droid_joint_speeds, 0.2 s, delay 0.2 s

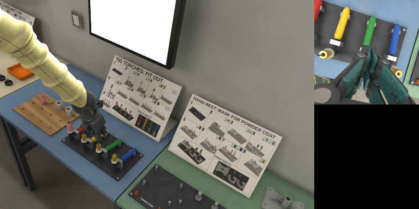R joints 163 13 -21 130 8 -13 -33, 579 -428 173, 31 0 -95, 0 -100 0, 2. Torso joints 622. Base. Camera 21 -1010 1026, 66 39 -64, 57 -81 10

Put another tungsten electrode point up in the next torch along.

[-0.01, 0.01, 0.00, 0.00, 0.00, 0.01, 0.00, 1.00, 0.000, 0.000, 0.000, 0.00]
